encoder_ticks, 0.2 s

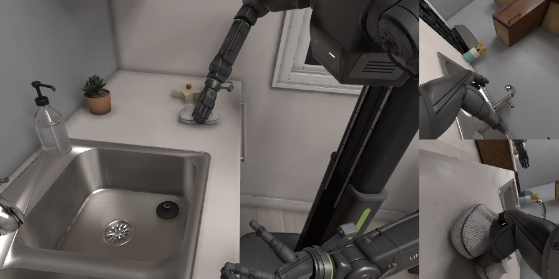R joints 68 63 -123 101 2 4 16, 420 -241 931, 47 0 -88, -1 100 -1, 64, tips 12 -3 104, 18 74 105, 4 75 105, -11 76 102, -23 67 91. L joints -42 24 19 101 20 34 106, 346 409 1072, 84 -51 17, -52 -86 -3, 81, tips 13 10 103, 18 -89 104, 3 -89 105, -11 -90 102, -24 -88 86. Torso joints 930. Base. Camera 427 674 1472, -4 -82 -58, -100 2 5
2827,2762,651,3195,2067,2094,2227,64,12,-3,104,18,74,105,4,75,105,-11,76,102,-23,67,91,1565,2319,2259,3200,2280,2430,3256,81,13,10,103,18,-89,104,3,-89,105,-11,-90,102,-24,-88,86,930,0,0,2048

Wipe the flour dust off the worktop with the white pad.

2824,2741,656,3199,2073,2074,2232,49,13,8,105,18,68,105,4,72,105,-11,74,102,-23,67,91,1565,2319,2259,3200,2280,2430,3256,81,13,10,103,18,-89,104,3,-89,105,-11,-90,102,-24,-88,86,930,0,0,2048
